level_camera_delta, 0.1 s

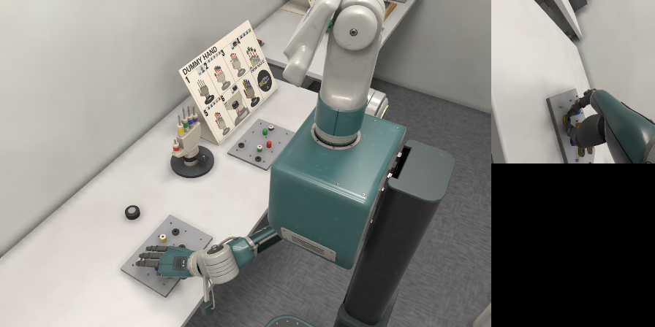R -196 1023 594, -18 87 45, -98 -19 -2, 50, tips 15 40 122, 22 71 128, 4 140 114, -16 134 108, -35 118 92. Base. Camera 1809, 0 71 70, 100 0 0

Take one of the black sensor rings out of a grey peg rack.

R500496499500500500497t501502499i500498500r500500500l500500500 B500500500
